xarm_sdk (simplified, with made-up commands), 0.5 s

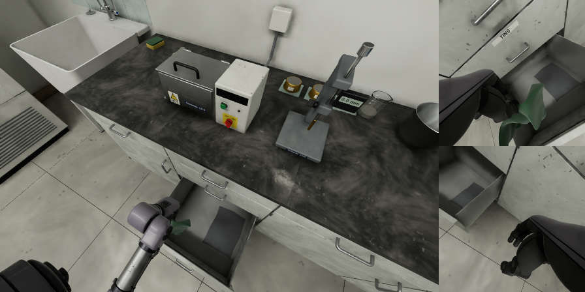R 131 -270 565, -43 0 -90, 90 0 -43, 41, tips 15 19 124, 23 75 125, 5 75 125, -11 40 66, -27 38 59. L 243 276 600, -27 2 -96, -96 1 27, 0, tips 14 -39 124, 21 -50 126, 5 -48 125, -12 -43 55, -28 -40 51. Base. Head 29 57. Camera 221 33 1382, 47 26 -84, 48 -88 0
right.set_servo_cartesian([131.3, -269.9, 564.9, -154.5, -0.3, 90.0])
right.set_gripper_position(367)
right.move_thumb(15.3, 18.9, 124.3)
right.move_index(23.1, 75.5, 125.1)
right.move_middle(5.0, 75.1, 125.3)
right.move_ring(-11.3, 40.2, 66.1)
right.move_little(-27.1, 37.8, 59.1)
left.set_servo_cartesian([242.6, 275.9, 600.3, 164.2, 1.0, -90.7])
left.set_gripper_position(0)
left.move_thumb(14.1, -39.2, 124.0)
left.move_index(20.6, -49.9, 125.5)
left.move_middle(5.0, -47.9, 124.8)
left.move_ring(-11.8, -42.8, 55.5)
left.move_little(-27.7, -39.8, 50.9)
base.move(0.0, 0.0, 0.0)
head.move(28.7, 57.4)

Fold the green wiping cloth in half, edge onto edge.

right.set_servo_cartesian([131.2, -269.9, 557.2, -154.5, -0.3, 90.0])
right.set_gripper_position(369)
right.move_thumb(15.5, 18.4, 124.8)
right.move_index(23.1, 75.3, 125.1)
right.move_middle(5.0, 75.1, 125.6)
right.move_ring(-11.6, 40.1, 65.7)
right.move_little(-27.1, 37.7, 59.2)
left.set_servo_cartesian([242.2, 275.8, 593.1, 164.2, 1.1, -90.7])
left.move_thumb(21.6, -81.2, 98.7)
left.move_index(18.7, -24.9, 111.8)
left.move_middle(5.0, -28.2, 110.9)
left.move_ring(-11.6, -42.1, 55.9)
left.move_little(-27.3, -39.3, 51.2)
